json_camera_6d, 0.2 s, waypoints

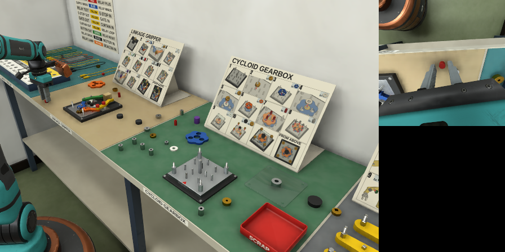R -674 -131 1481, 0 87 50, -81 -29 51, 29. Base. Camera 1498, 0 -87 -50
{"arm": {"position": [-0.674, -0.131, 1.481], "rotation": [-0.584, 0.406, -0.703, -0.812, -0.289, 0.507], "gripper": 0.029}, "base": [0.000, 0.000, 0.000]}

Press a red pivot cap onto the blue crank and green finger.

{"arm": {"position": [-0.674, -0.125, 1.485], "rotation": [-0.584, 0.407, -0.703, -0.812, -0.290, 0.506], "gripper": 0.029}, "base": [0.000, 0.000, 0.000]}
